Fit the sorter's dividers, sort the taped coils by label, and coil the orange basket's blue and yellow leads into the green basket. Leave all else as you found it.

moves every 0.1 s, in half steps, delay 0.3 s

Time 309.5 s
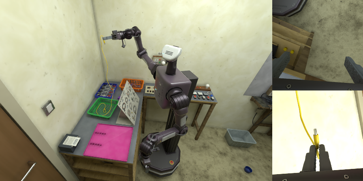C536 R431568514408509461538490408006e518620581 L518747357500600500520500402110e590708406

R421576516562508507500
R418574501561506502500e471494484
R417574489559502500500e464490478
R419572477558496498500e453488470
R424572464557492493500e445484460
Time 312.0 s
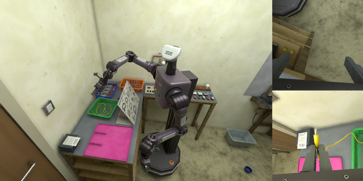C536 R413667457439573470495535594006e486612547 L518747356500600500520500402110e591707406

R523554603544462497500
R514552607544464497500
R514552609541464498500
R512552607537464498500
R513554605538464496500
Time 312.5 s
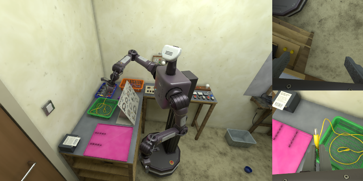C536 R427684478451585480457497590006e493614559 L518747357500600500520500402110e591708406

R510562598536466493500e517514524
R504570591532466492500e511512515
R479574573527464489500e491518496
R452574555524464484500e468526475
R439576538518466481500
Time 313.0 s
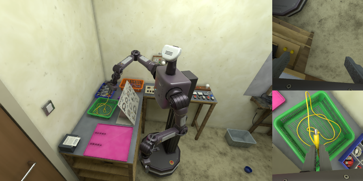C536 R430701507460592496429472564006e500618568 L518747357500600500520500402110e591708406

R434576523514468482500
R433572508510468490500
R435570497509468498500
R441570488507470508500
R447570479503472513500e473554453
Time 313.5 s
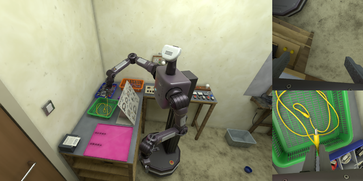C536 R415722519475597502409476532006e487626555 L518747357500600500520500402110e591708406

R468570477503474505500e479560453
R490568478503476496500e484552452
R506554483501482494500e491536463
R514534491501488494500e495522476
R513514497e497508487
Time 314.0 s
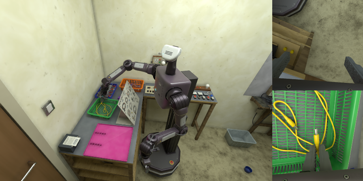C536 R402743515473596500404473505006e480639541 L518747357500600500520500402110e591708406

Re497506493
hold
hold
hold
hold
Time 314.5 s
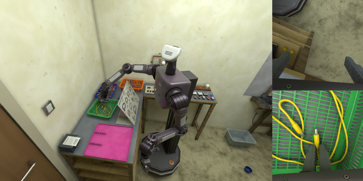C536 R403750514476597499403476497006e479642539 L518747357500600500520500402110e591708406

R504498501
hold
hold
hold
R506488491498504500500
R510474482496512501500
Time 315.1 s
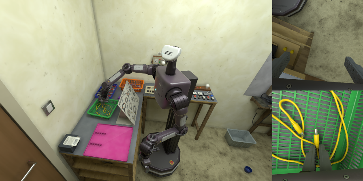C536 R403750514476597499403476498006e480642539 L518747357500600500520500402110e591708406

R514460472494520501500
R521448466493524496500
R525438466493524494500
R528430475493524492500
R522422492495522493500
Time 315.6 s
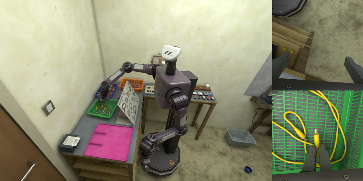C536 R406742508476597498403477512006e480637542 L518747357500600500520500402110e591708406

R514414513496518497500
R502412539499514506500
R489418561500510512500
R481426574503506515500
R475434581507500514500
